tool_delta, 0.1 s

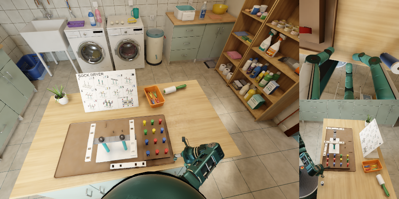R 214 853 258, -11 99 4, 97 11 -19, 44, tips 0 -53 157, 16 10 152, -17 10 152. Base. Head 5 49. Camera 1735, 1 75 66, 100 -1 0

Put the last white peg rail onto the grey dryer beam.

R508520501493502504485t500559479i500500500m500500500
